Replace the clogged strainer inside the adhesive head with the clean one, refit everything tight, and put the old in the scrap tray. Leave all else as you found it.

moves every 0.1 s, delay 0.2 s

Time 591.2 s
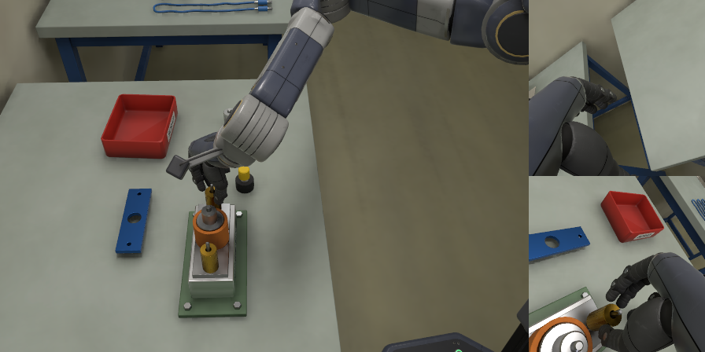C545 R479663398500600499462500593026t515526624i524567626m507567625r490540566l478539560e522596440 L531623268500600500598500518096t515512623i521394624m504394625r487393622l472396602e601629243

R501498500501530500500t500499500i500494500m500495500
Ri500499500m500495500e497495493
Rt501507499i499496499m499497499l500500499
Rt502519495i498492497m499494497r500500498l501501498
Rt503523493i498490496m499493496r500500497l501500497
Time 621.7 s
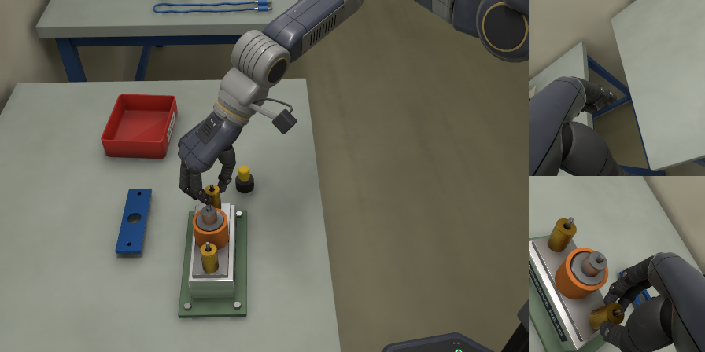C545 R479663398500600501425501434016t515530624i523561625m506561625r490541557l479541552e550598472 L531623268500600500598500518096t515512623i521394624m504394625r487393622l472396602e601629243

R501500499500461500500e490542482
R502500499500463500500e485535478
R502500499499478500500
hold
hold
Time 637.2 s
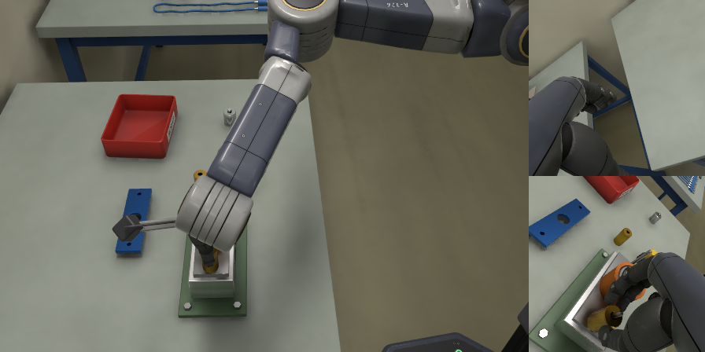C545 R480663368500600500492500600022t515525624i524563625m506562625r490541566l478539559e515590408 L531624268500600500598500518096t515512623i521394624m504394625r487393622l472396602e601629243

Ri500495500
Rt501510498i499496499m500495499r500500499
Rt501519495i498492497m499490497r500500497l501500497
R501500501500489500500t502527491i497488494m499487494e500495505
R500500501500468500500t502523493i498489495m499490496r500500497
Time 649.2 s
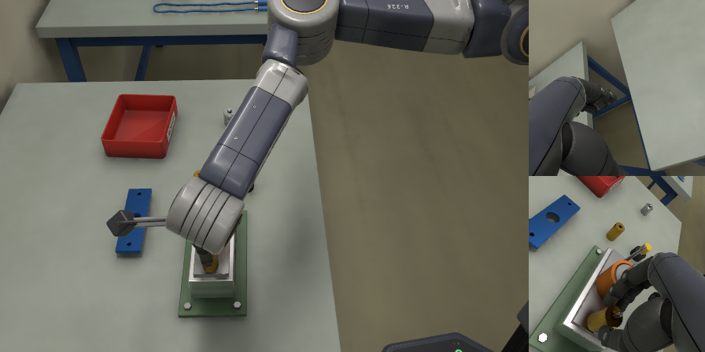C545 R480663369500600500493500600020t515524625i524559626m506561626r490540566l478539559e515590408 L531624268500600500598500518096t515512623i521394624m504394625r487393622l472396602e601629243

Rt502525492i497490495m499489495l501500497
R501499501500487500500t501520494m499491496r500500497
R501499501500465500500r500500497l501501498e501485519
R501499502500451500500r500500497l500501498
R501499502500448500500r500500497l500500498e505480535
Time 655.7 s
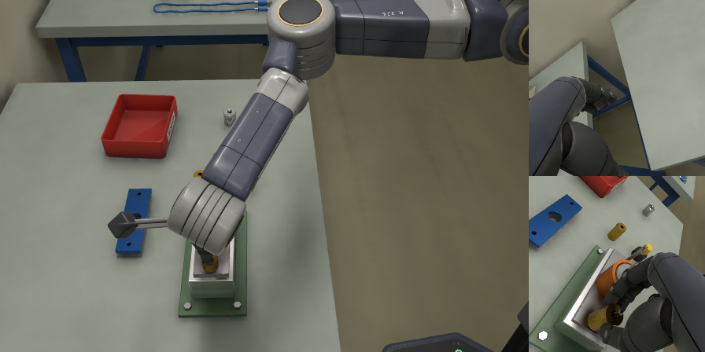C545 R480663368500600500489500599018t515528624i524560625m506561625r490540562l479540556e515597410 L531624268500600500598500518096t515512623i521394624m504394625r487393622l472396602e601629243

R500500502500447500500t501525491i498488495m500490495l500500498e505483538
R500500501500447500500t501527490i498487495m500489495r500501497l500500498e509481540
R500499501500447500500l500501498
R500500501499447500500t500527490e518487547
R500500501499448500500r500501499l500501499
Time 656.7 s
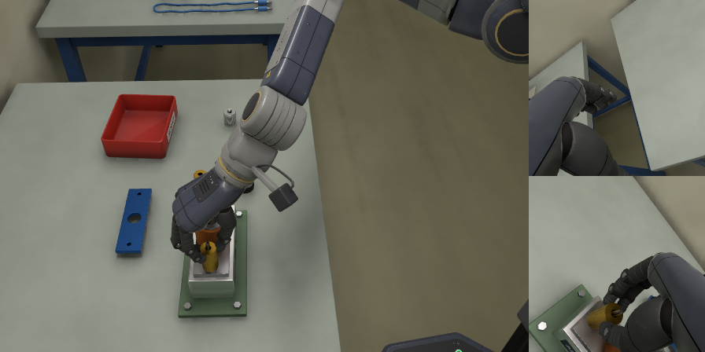C545 R480663368501600501411501454016t516529624i525560625m506560625r490541557l478542551e526579448 L531624268500600500598500518096t515512623i521394624m504394625r487393622l472396602e601629243

R500500502499477500500
R500500501500476500500e505537515
R500500501500473499500e505556513
R500500501499471499500e505559506
R500500501499469500500e502554495
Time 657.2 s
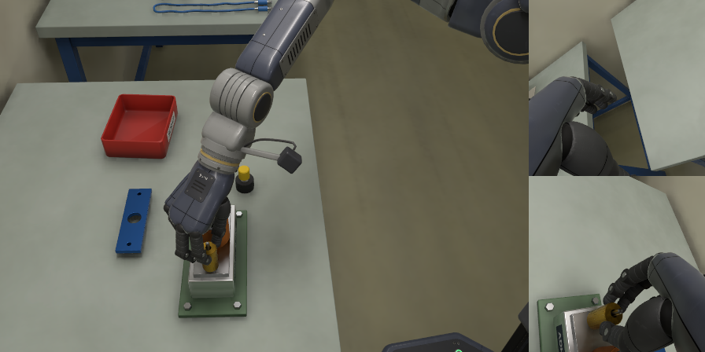C545 R480663368499600501449500414016t516530624i525560626m506560625r490542556l478542551e530589455 L532624268500600500598500518096t515512623i521394624m504394625r487393622l472396602e601629243

R500500501500461500500t499525491i497486494r500501500e494546480
R500500501501452500500
R501500501500448500500
R501500501500447500500
R501500501501446500500e473485442
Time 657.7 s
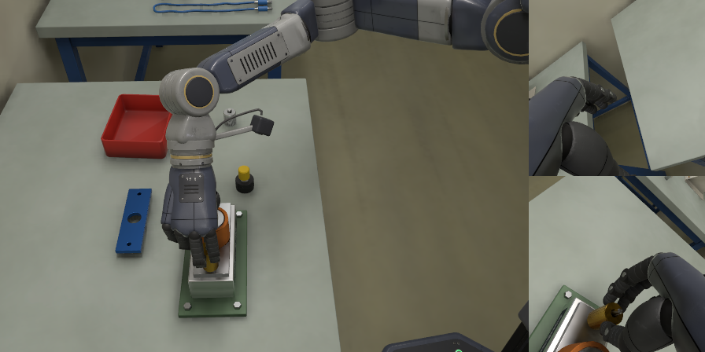C545 R480663368500600500522500403016t515530624i525560625m506561625r490543556l478542551e525608443 L532623268500600500598500518096t515512623i521394624m504394625r487393622l472396602e601629243

R500499501501448500500t501521493i497488496m499489495
R500499501501466500500t501509498i499495499m500495498
R500499500501490500500t501500500i500501500m500501500e497494484
R500500501501518501500t500498500i500502500m501502500
R500500502500541501500t499498500i500503500m500503500e513507546
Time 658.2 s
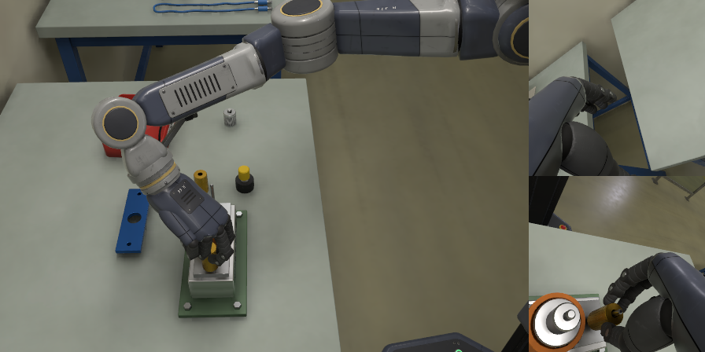C545 R480663368501600499586499449017t515529624i525560625m506561625r490543556l478542551e517603421 L531624268500600500598500518096t515512623i521394624m504394625r487393622l472396602e601629243

R500500501500551500500t500497500i500503500m500503500
R500500501500553500500e524507551
R500499500500553501500t500499500
R500499500500552501500e522492538
R501499500499545500500e513471527
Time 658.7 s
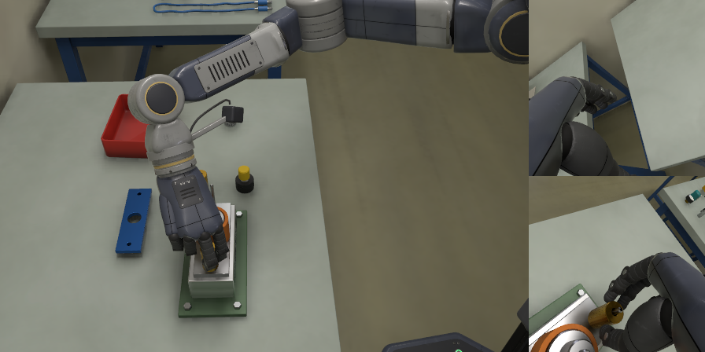C545 R479663368500600501522501402025t514525624i525565626m506566625r490543556l478542551e527606448 L531624269500600500598500518096t515512623i521394624m504394625r487393622l472396602e601629243

R501499500499535500500i500501500m500501500r500499501l500499501e502455512
R501500500500530501500i499502500r500498502l500499502e498449501
R501500501500528501500m500501500r500499504l500499503e495452492
R501499501499526500500t501501500m500501500r500499503e494456485
R501499500499524500500r500501505l501498503e493458479
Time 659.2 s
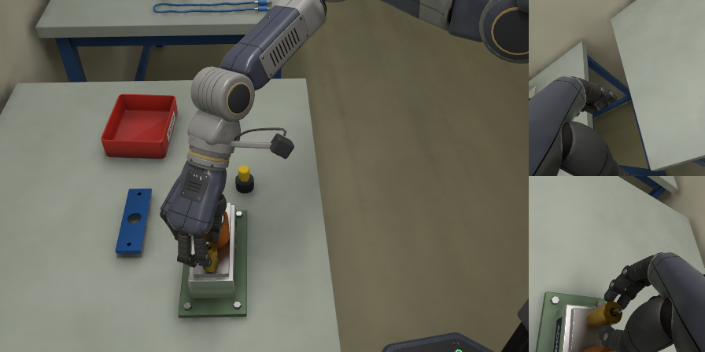C545 R479663368500600501450501413026t514526624i525566625m506566625r490541558l478541553e529583453 L531624268500600500598500518096t515512623i521394624m504394625r487393622l472396602e601629243

R502500500500522500500r500499505l501498503
R501499500500522500500l501499503
R500499501500525500500i499500500r500499503e495504493
R500499501499533500500r500500502l500500502
R500499501499541501500e488515485
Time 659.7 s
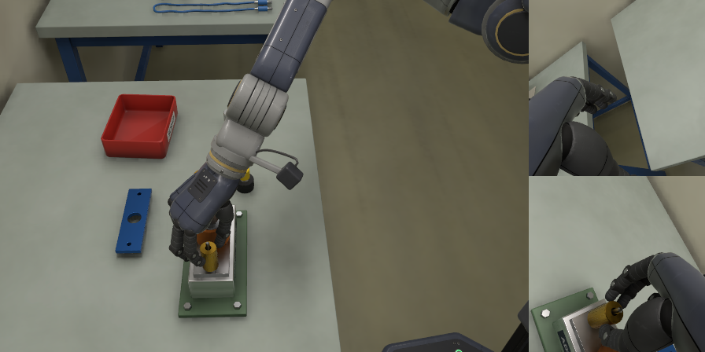C545 R480663368500600500418501443026t515526624i524567625m506567625r490540564l479539557e527572446 L531624268500600500598500518096t515512623i521394624m504394625r487393622l472396602e601629243

R501499500500546501500l500500502
R501499500501550500500e481512463
R501500500500553500500e481513454
R501500500500554500500
R501500501500554499500e488518457
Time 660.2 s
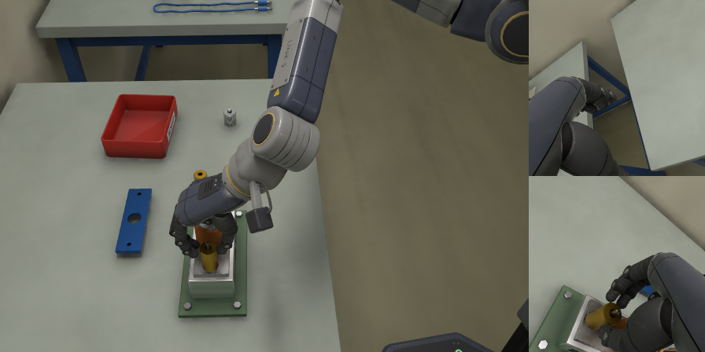C545 R479663369500600499403500524027t515525624i523567625m506567625r490540566l478539560e519579431 L531623268500600500598500518096t515512623i521394624m504394625r487393622l472396602e601629243

R502501502500554499500t501500500i500498500m500498500
R502500501501554499500i500495500m500495500e495518461
R503500501501553499500i500495500m500495500
R503500501500536499500t500501500i500495500m500495500
Ri500495500m500498500
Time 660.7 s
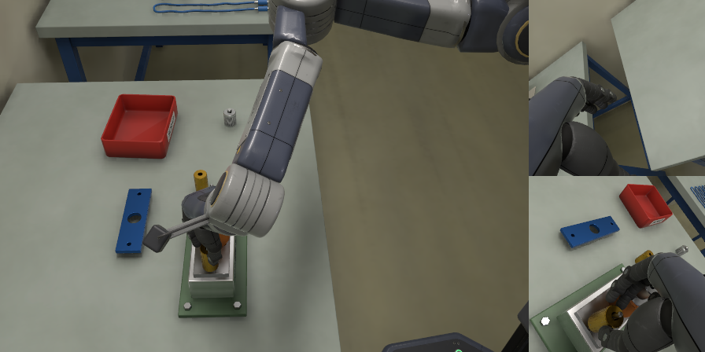C545 R479663368499600500461500592025t515525624i523565626m506564625r490540566l478539560e515587413 L531624268500600500598500518096t515512623i521394624m504394625r487393622l472396602e601629243

Ri500495500m500500499
Ri500494500m500501500
R501500500t500509498i500496498m500496498r500500499l501500499
Rt501518495i499493496m500492497r500500497l501500497
R501500500500499500500t502526492i498489495m499488495
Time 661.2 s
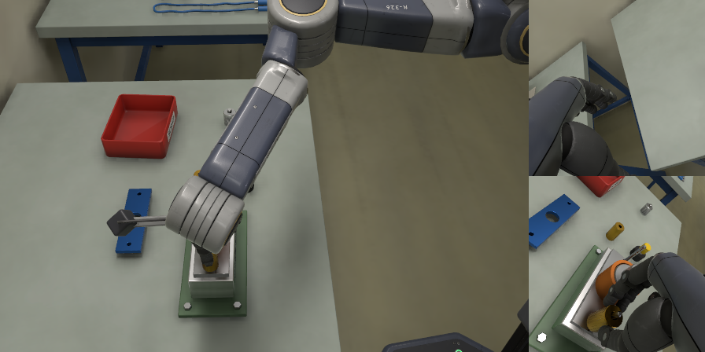C545 R480663369500600500492500600021t515525624i524559626m506562625r490540566l478539560e515591408 L531623268500600500598500518096t515512623i521394624m504394625r487393622l472396602e601629243

R501500501500484500500t502523493r500500497l501500497
R500499501500462500500t502518495i498490497m499491497r500500497l501500497e501484521
R500499502500450500500i497489496
R500500502500447500500t501519494r500500497l500500498e505481536
R500500501499447500500t501522493i497488496m500490496r500500497l500500498
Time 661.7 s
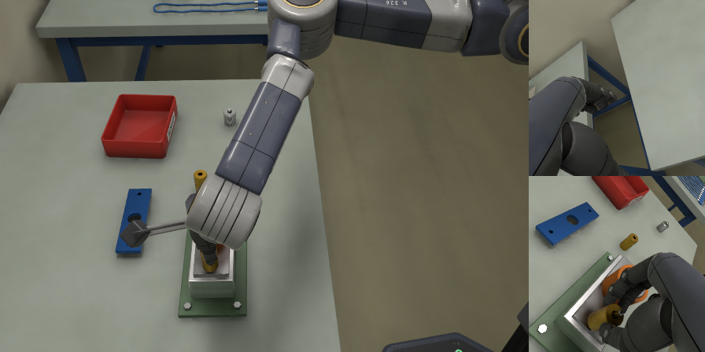C545 R480663368500600500455500589016t516528624i524559625m506559625r490540562l479539555e515586416 L531624268500600500598500518096t515512623i521394624m504394625r487393622l472396602e601629243

R500500501499447500500t501525491i498486495m500489495l500501498e512482543
R501500501500447500500t501527490i498485494r500501497l500501498
R501500501500447500500e518487542
R501500501499450500500l500501499
R501501502499453500500i496486494m499488494r500501499e516485525
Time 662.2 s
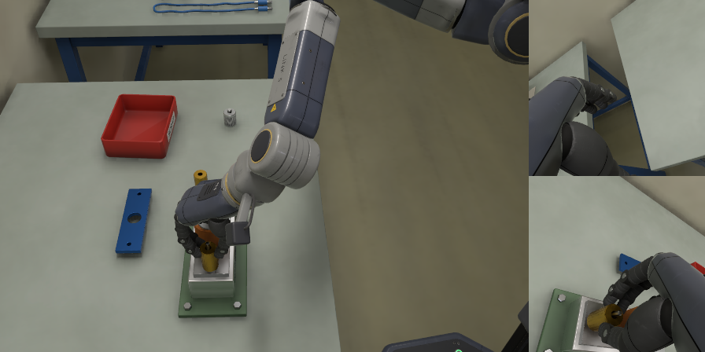C545 R479663368500600500402500517016t516528624i525559625m506559625r490540558l479540553e520578434 L531624268500600500598500518096t515512623i521394624m504394625r487393622l472396602e601629243

R502501502499459500500e511477509
R501500502500470500500
R500500502500478500500t502525491i497484494m500487494r499501499l500501499
R500500502500481500500e502505506
R500500502500481500500e503527518
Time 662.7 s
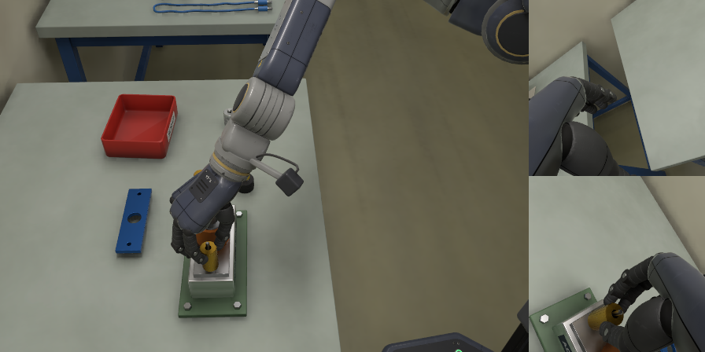C545 R480663368500600501423500436016t516529624i524560625m505560625r490542557l479541552e527567444 L531624268500600500598500518096t515512623i521394624m504394625r487393622l472396602e601629243

R500500502499480499500e505545525
R500500502499476499500e506557522
R500500502500471500500e505563512
R500500501500469500500e503560501
R500500501500464500500e498554487
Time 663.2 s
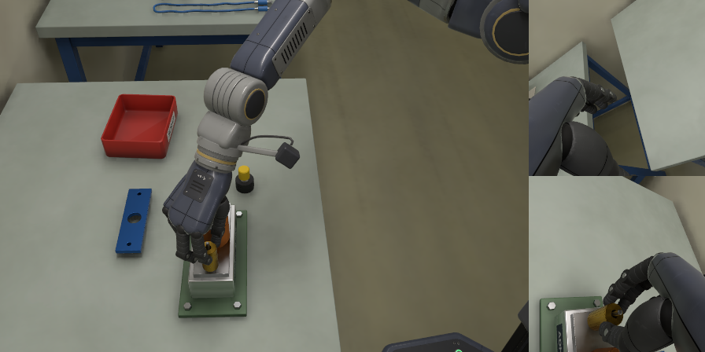C545 R480663368500600500456500410016t516529624i524560626m505559625r490542556l478542551e530591455 L531624268500600500598500518096t515512623i521394624m504394625r487393622l472396602e601629243

R500500502501455500500
R500500502501449500500t500525491r500501500
R500500502500447500500
R500500502500446499500e474491443
R500500502501446500500e475483437
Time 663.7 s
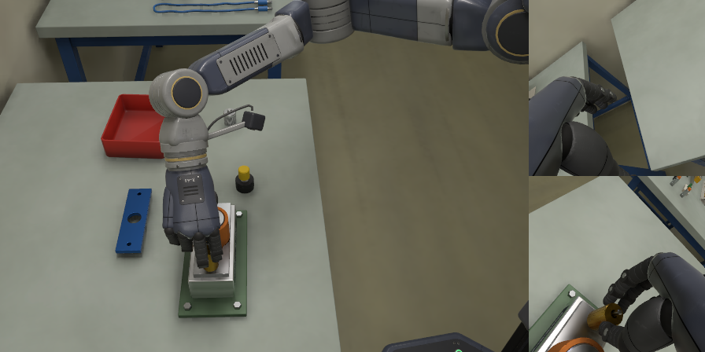C545 R480663368499600500536500407015t516529624i524560626m505559625r490543556l478542551e523607439 L531623268500600500598500518096t515512623i521394624m504394625r487393622l472396602e601629243

R500500501501460500500t500513496i498492497m500493497
Rt501500500i500500501m500499500
R500500501501509500500t500498500i500502500m500502500
R500500502501533501500t500498500i500503500m500503500e509505536
R500500502501547500500t500497500i500503499m500504500
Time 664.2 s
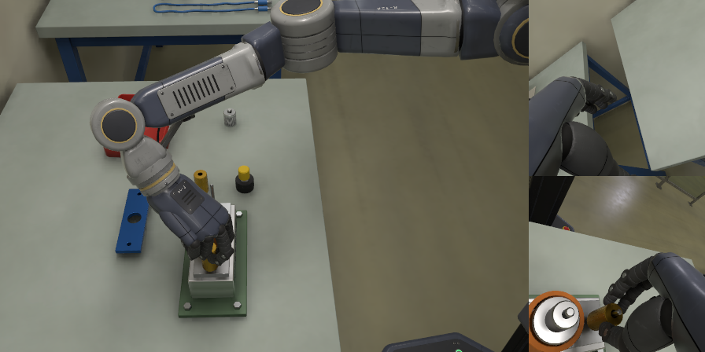C545 R480663368500600499586499449017t516528624i524560626m505560625r490543556l478542551e517602421 L531624268500600500598500518096t515512623i521394624m504394625r487393622l472396602e601629243

R500500502500551500500t500497500i500503500m500503500e522505552
R500500501500552500500t500499500i500502500
R501499500500552500500
R501499500499547500500e517484531
R501499500499539501500i499502499m500502500r500499502l500499501
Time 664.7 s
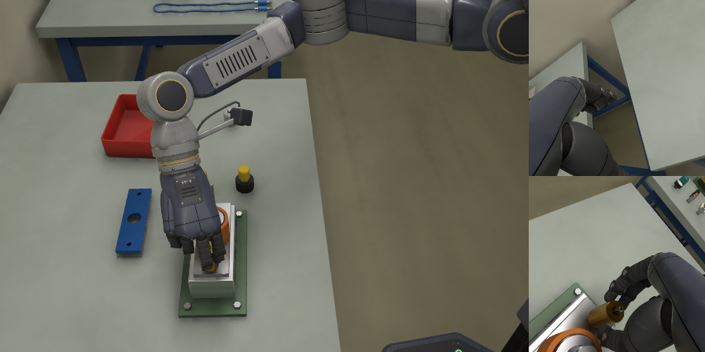C545 R479663368500600501511501401025t516525624i525566626m505565625r490543556l478542551e528605450 L531623269500600500598500518096t515512623i521394624m504394625r487393622l472396602e601629243

R500499501500535501500t499501501r500500504l501498506e503471509
R500499501500532500500m501502500r500499504l500499504
R501500501500530500500t499501500r500497505l500499503
R502500500500529500500r500497504l501498503e497493498
R502500500499530500500r500498504l501498503e501521500
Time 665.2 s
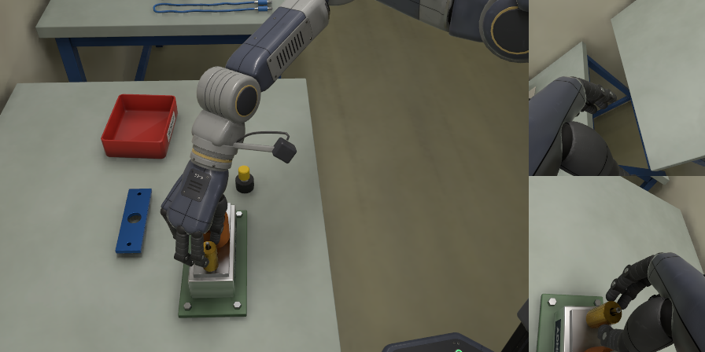C545 R479663368500600501444501417026t516526625i524567625m506567625r490542560l478540555e530589455 L531623268500600500598500518096t515512623i521394624m504394625r487393622l472396602e601629243

R501500500499537500500e500543495
R499499501500545500500r500500502l500500502
R499499502501550501500
R500498501501551501500t500501500i500499500m500497500r500501501l500501502
R501499500500551500500t500499500i500496500m500495500r500501501e479513455
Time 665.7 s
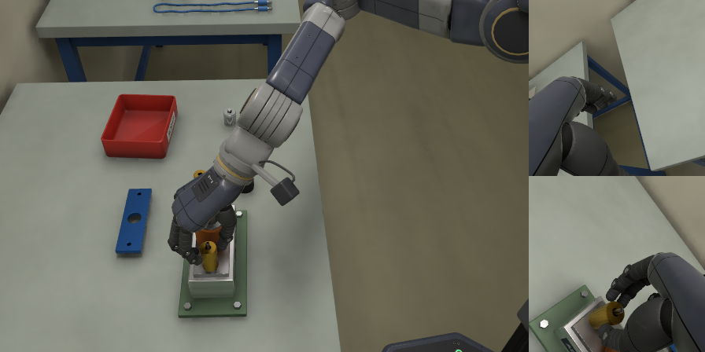C545 R479663368501600499403501475026t515526624i524568625m506567625r490539565l478538558e528603449 L531623269500600500598500518096t515512623i521394624m504394625r487393622l472396602e601629243

R501500501501550500500m500495500
R502500501501533500500i500496500m500495500
Ri500496500m500495500
Ri500496500m500495500
Ri500496500m500500499
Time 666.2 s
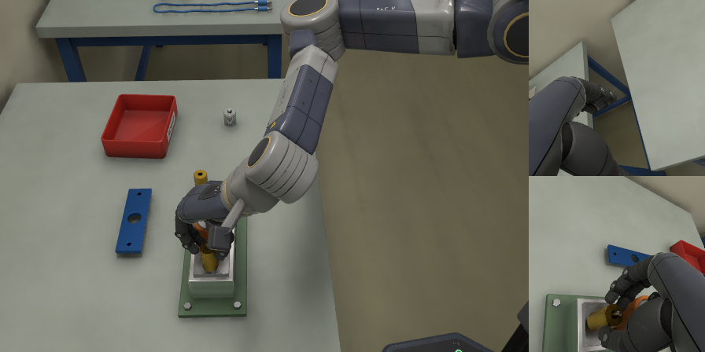C545 R479663368499600499413500549023t515525624i524564625m506562626r490540566l478539560e521609433 L531624268500600500598500518096t515512623i521394624m504394625r487393622l472396602e601629243

R501500501i500496500
Rt500508499i499497499m500495498r500500499l501500499
Rt501518496i498493498m499490497r500500497l501500497
Rt501518495i498493497m499490497
Rt502519495i499491497m499490496r500500497l501500497
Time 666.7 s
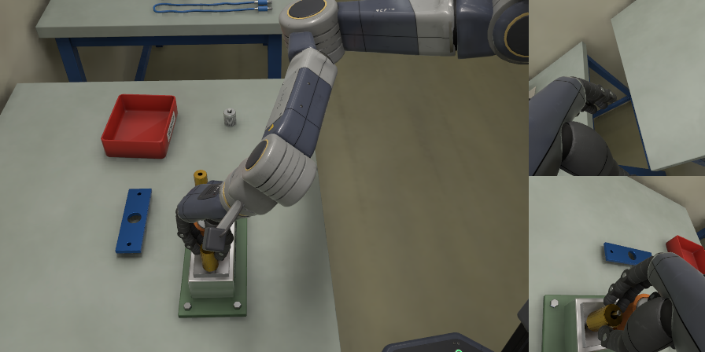C545 R479663368500600500413500550019t515526624i524560625m507559625r490540566l479539560e521609432 L531624268500600500598500518096t515512623i521394624m504394625r487393622l472396602e601629243

R501500500t501519494r500500497l501500497
hold
Rr500500497l500500498
Rr500500497l500500498
hold
R501500500500491500500r500501497l500501498
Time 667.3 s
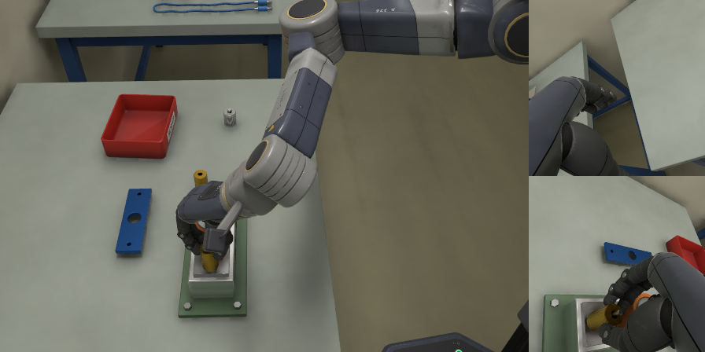C545 R479663368500600500413500550016t515528624i524560625m506558625r490540560l479539555e521609432 L531623268500600500598500518096t515512623i521394624m504394625r487393622l472396602e601629243

R501500500500469500500e509491529
R501500500500451500500t501518495
R501501500500445500500r500501499l500501499e521487545
R502501500500448500500t502522493i498490496m500488494
R502501500500456499500t502525491i497489495m500487493r499501499l500501499e514481526
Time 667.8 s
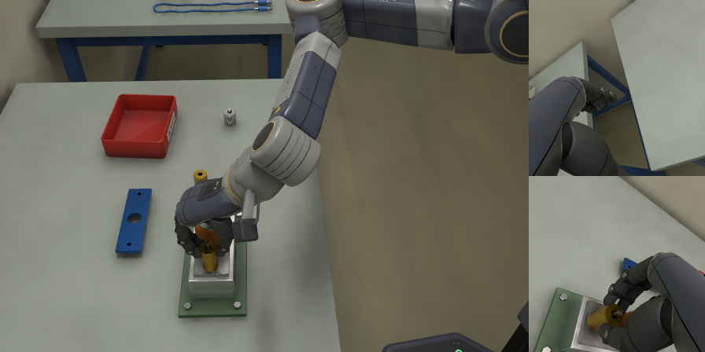C545 R479663368500600500400500499016t515528624i524559625m506558625r490541557l479540552e527604448 L531624268500600500598500518096t515512623i521394624m504394625r487393622l472396602e601629243

R502501500499463499500t502526491i497487495m499486493r499501499l500501499
R502501501499466499500e506487510
R502501501499467500500r500501499
R501500501499468500500
R501500501500468500500
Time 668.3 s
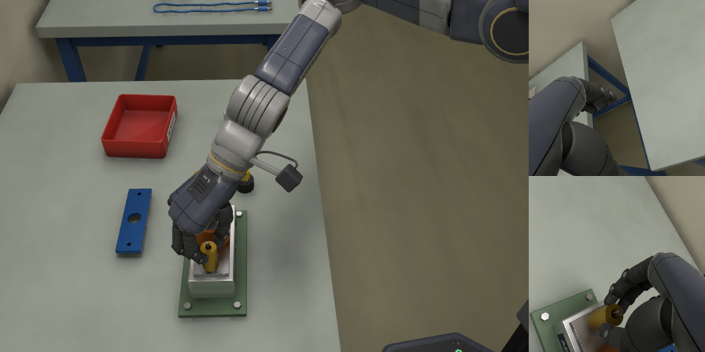C545 R480663368500600500430500428016t515528624i523560625m505558625r490542556l478542551e532596457 L531624268500600500598500518096t515512623i521394624m504394625r487393622l472396602e601629243

R500501501500465500500e498530490
R501500500500460500500e495539481
R502500501500459500500e490533473
R501501501500472500500
R501501500500489500500
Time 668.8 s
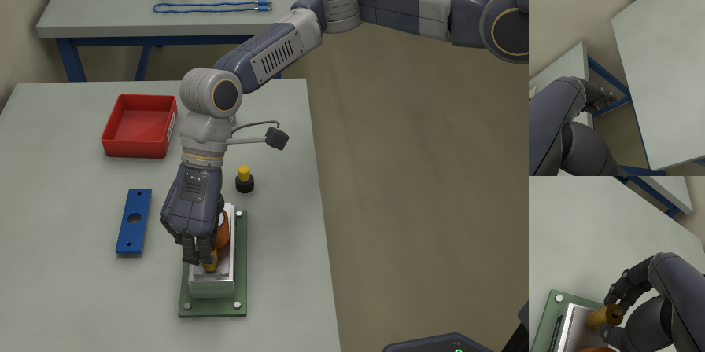C545 R480663368500600500491500400016t515528624i523560625m505558625r490543556l478542551e530611450 L531623268500600500598500518096t515512623i521394624m504394625r487393622l472396602e601629243

R501500501
hold
Rt501524492i498488496
Rt500517495i499491497m501490496r500501500
Rt500519494m501490495
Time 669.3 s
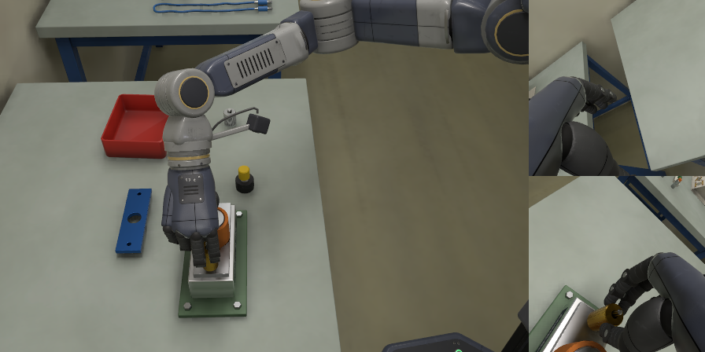C545 R480663368500600499509499400016t515528624i523560625m505558625r490543556l478542551e529612448 L531623268500600500598500518096t515512623i521394624m504394625r487393622l472396602e601629243

R501499501t501522493i498489496m501488494
R501497501t501524491i497488495m500487493
R501494501t501518494i498491496m499489494
R501493501t501517495i498492497m499489495
hold
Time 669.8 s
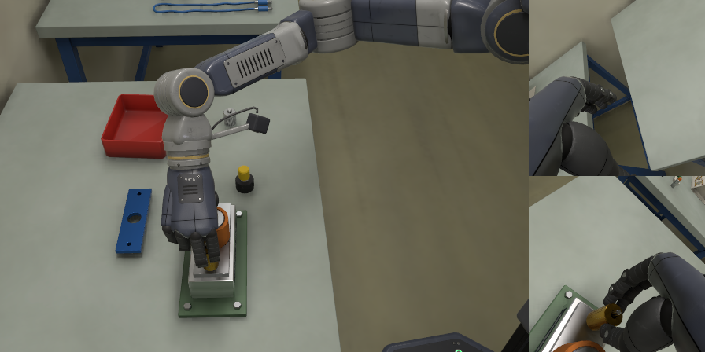C545 R480662368500600500509500400016t514527624i524559625m507559625r490543556l478542551e529611448 L531624268500600500598500518096t515512623i521394624m504394625r487393622l472396602e601629243

Rt502518495
hold
hold
R501493501
R501485501
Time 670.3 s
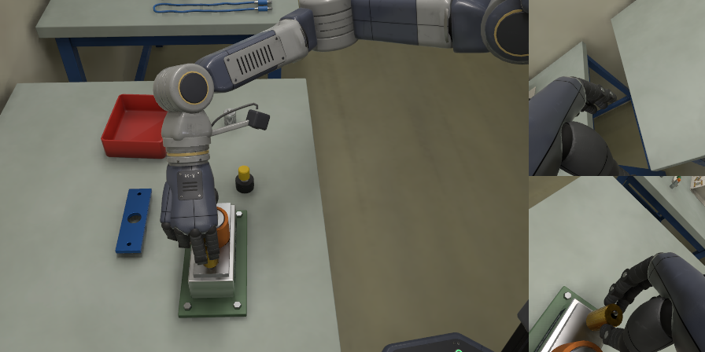C545 R480661368500600500508500400017t514527624i523559625m507559625r490543556l478542551e529611448 L531623268500600500598500518096t515512623i521394624m504394625r487393622l472396602e601629243

R501472501
R501463500
R501468494500503500500
R500481485500508500500t503521493i498491497m498488494
R498504476500517500500t503524492i498490496m498487493e495495494
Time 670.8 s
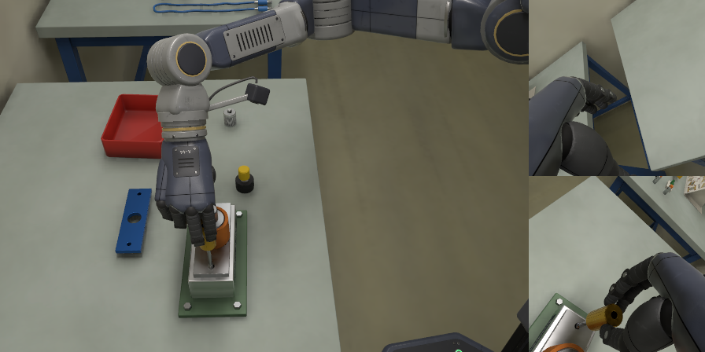C545 R480647367500600500507500400017t514527624i523559625m507559625r490543556l478542551e527605448 L531623268500600500598500518096t515512623i521394624m504394625r487393622l472396602e601629243

R498525470500525499500t504527491i498488496m499485493
R498537469500531500500t503526491
R499542469500534501500m500486493
R500544472500534501500
R500545475500532501500
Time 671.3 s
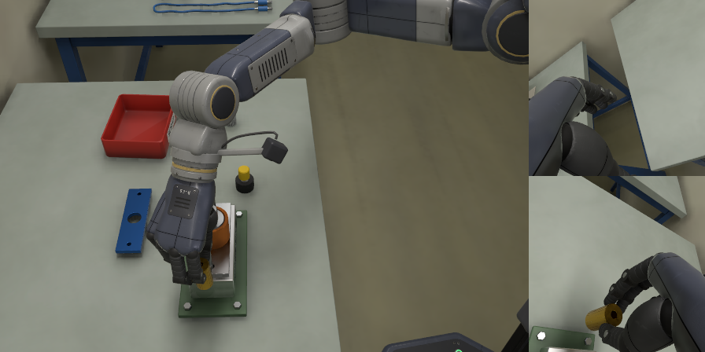C545 R478660351501600501459501409016t515527624i524559625m507558625r490543556l478542551e525606443 L531624268500600500598500518096t515512623i521394624m504394625r487393622l472396602e601629243

R500540480499525501500e494515476
R500533486499517501500e497516480
R501523493500509501500
R501514497500504501500
Rt502523492i498490496m498487493
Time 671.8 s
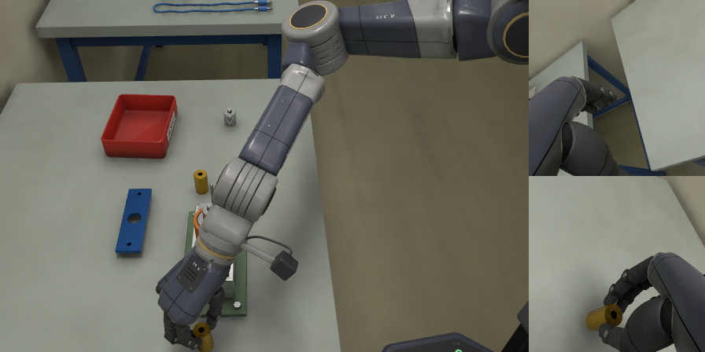C545 R478680341501600500426501433016t515528624i524559625m507558625r490543556l478542551e523614433 L531624268500600500598500518096t515512623i521394624m504394625r487393622l472396602e601629243

R501501501t501518494i499492497m499489494
hold
R501500501t501518495
Rt501514496i499495498m499492496
Rt500505499i499498499m499497499
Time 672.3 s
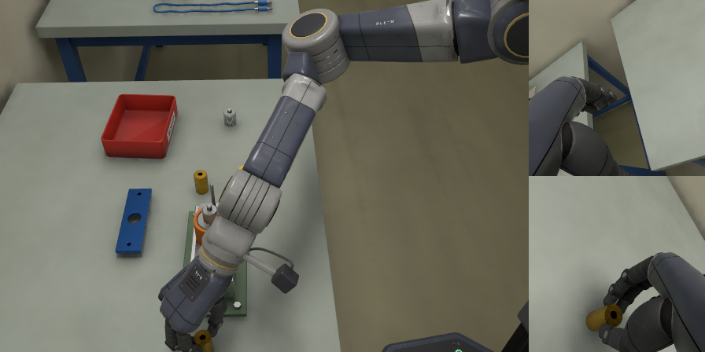C545 R478681341500600500425500434017t515527624i524559625m507558625r490543556l478542551e523615432 L531624268500600500598500518096t515512623i521394624m504394625r487393622l472396602e601629243

Rt500499500i500501500m499501500
Rt500498500i500502500m500502500
Rt500497500i500504500m500503500
Rt500496500i500505500m500504500
Rt500496500i500507500m500509500r500498504l500498504
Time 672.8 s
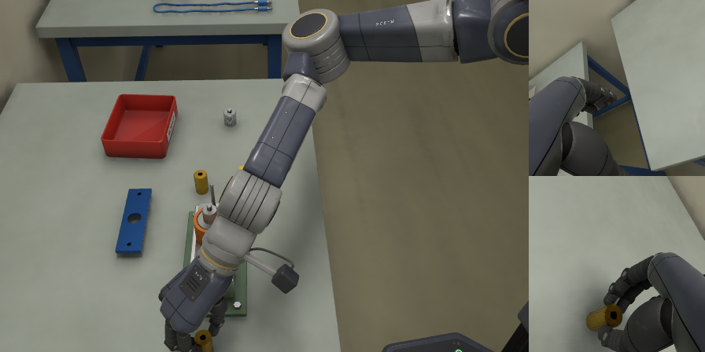C545 R478681341500600500425500434022t515524624i524561625m506560625r490543556l478542551e523615432 L531624268500600500598500518096t515512623i521394624m504394625r487393622l472396602e601629243

Rt500499500r500499503l500499503
Rt500502500r500498507l501498506
Rr500499504
R501497501t500499500i499504500m500504500r500500504l500500503
R501484503500501500500r500500502l500500502
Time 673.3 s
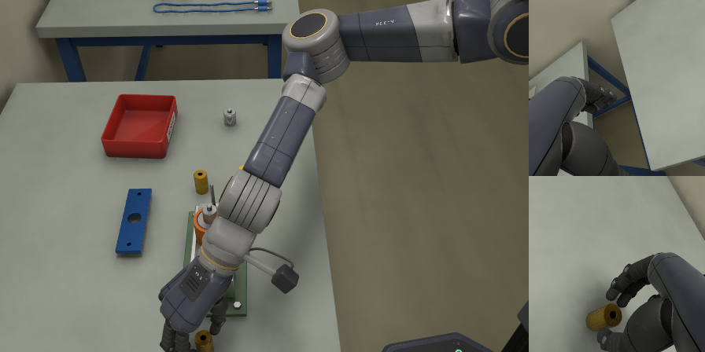C545 R478681341500600500425500434031t515523624i524568625m506569625r490541562l479539556e523615432 L531624268500600500598500518096t515512623i521394624m504394625r487393622l472396602e601629243

R501469506500504500500r500500502l500500502e497484507
R502460518500510500500l501499502e500482515
R503458531500517500500r500500502e504482522
R503459537500522500500r500499501e506482524
R503461540500525499500r500499501e506482521
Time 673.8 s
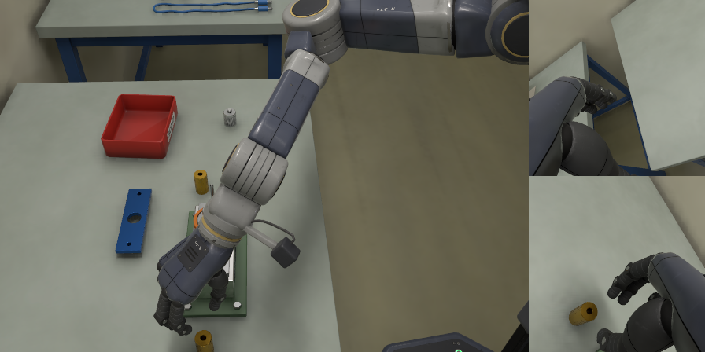C545 R478665348500600500416500446036t515521624i523572625m506573625r490541565l479539559e523608439 L531624268500600500598500518096t515512623i521394624m504394625r487393622l472396602e601629243

R504469546500525499500e509485521
R504477550501524500500e513491524
R504484549501521500500e515494524
R504489545500516499500e516493523
R503494533500509499500
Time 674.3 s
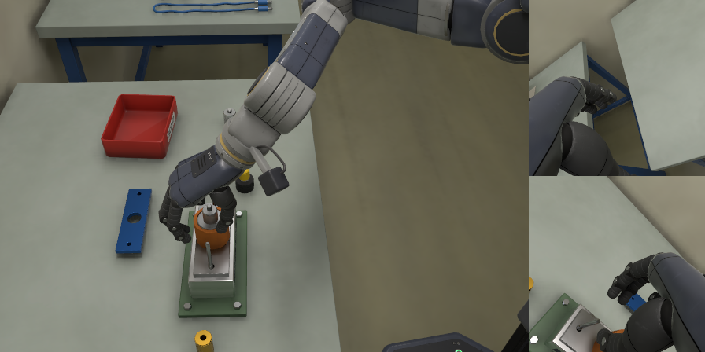C545 R479649373499600500401499488036t515521624i523572625m506573625r490540566l479539559e530601453 L531624268500600500598500518096t515512623i521394624m504394625r487393622l472396602e601629243

R501497519501504500500
R501498508
hold
hold
R501500500
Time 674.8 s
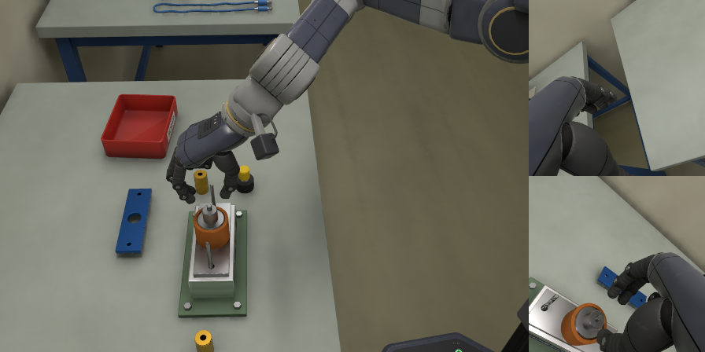C545 R480648383500600500400500497036t515521624i523572625m506573625r490540566l479539559e534600459 L531623268500600500598500518096t515512623i521394624m504394625r487393622l472396602e601629243

R501501500
R501509500499500500500
R501517500
R501520501
R501519500
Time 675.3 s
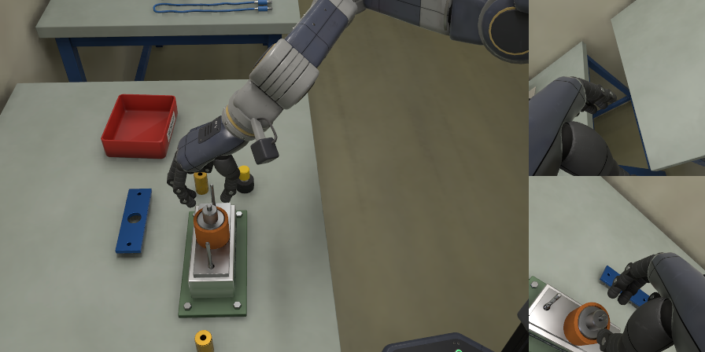C545 R480652383500600500400500497036t515521624i523572625m506573625r490540566l479539559e534602458 L531623268500600500598500518096t515512623i521394624m504394625r487393622l472396602e601629243

R501515500
R501509500500500500500e500503499
R501504501e499499499
R501501501
hold
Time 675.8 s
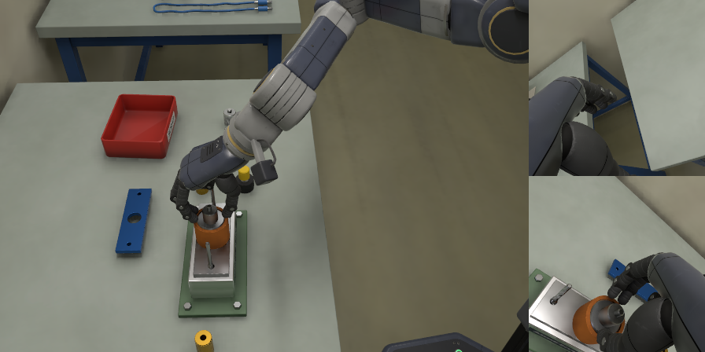C545 R480659383500600500400500497036t515521624i523572625m506573625r490540566l479539559e535606458 L531624268500600500598500518096t515512623i521394624m504394625r487393622l472396602e601629243

Rt500503500i500498500m500496500
Rt500504500i500497500m500495500
Rt500504500
Rt500504500i500497500m500495500
Rt500503500i500497500m500495500
Rt500503500i500497500m500495500
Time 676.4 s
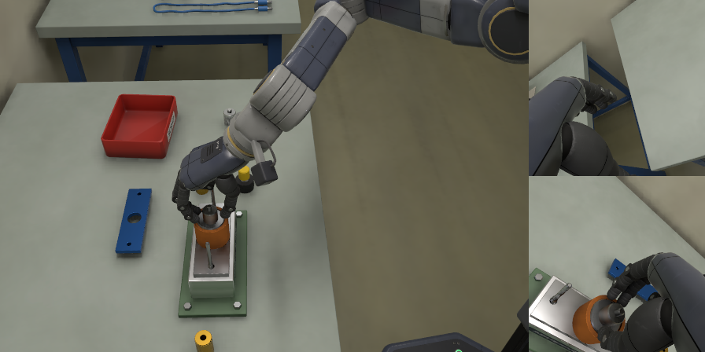C545 R480659383500600500400500497029t515525624i523569625m506568625r490540566l479539559e535606458 L531623268500600500598500518096t515512623i521394624m504394625r487393622l472396602e601629243

Rt500503500i500497500m500495500
Rt500503500i500497500m500495500
Rt500504501i500497501m500501500
Rt500499500i500497500m500501499
Ri500496500
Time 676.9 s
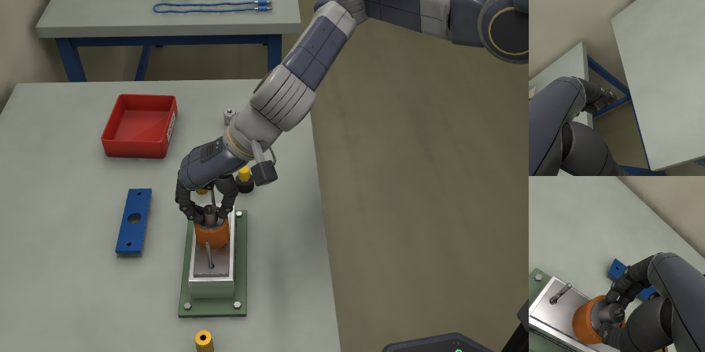C545 R479659383500600500400500497020t515528625i523564625m506563626r490540566l479539559e535606458 L531623268500600500598500518096t515512623i521394624m504394625r487393622l472396602e601629243

Ri500495500
Rt500502500i501500500
Rt501512497i500497498m500496498r500500499l500500499
Rt501518495i499494497m499493497r500500497l501500497
R501498500t501515496m500494498
R500494500t501516496i498493498m500493498r500500497
